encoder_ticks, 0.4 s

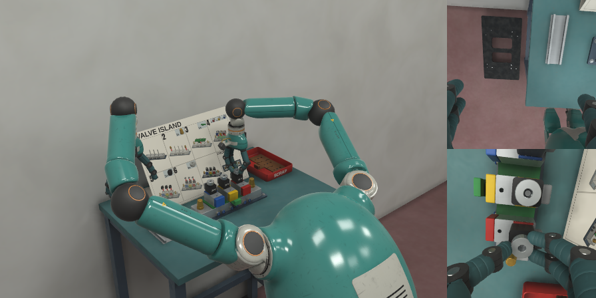R joints 147 57 -93 88 118 -93 52, 530 -99 129, -1 0 -100, 99 15 -1, 16, tips 0 -18 145, 12 15 146, -12 15 146. L joints 169 86 -104 84 -61 115 -57, 470 346 261, 0 0 -100, 0 -100 0, 126, tips 0 75 145, 12 -74 147, -12 -74 147. Torso joints 322. Base. Camera -750 920 1007, 72 -54 -44, -61 -79 -3
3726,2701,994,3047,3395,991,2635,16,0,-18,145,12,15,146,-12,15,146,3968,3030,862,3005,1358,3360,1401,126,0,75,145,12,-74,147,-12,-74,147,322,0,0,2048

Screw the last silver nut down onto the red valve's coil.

3782,2696,907,3046,3442,1036,3196,1,0,-3,139,12,3,142,-12,4,142,3968,3031,862,3005,1358,3361,1401,126,0,75,145,12,-74,147,-12,-74,147,322,0,0,2048
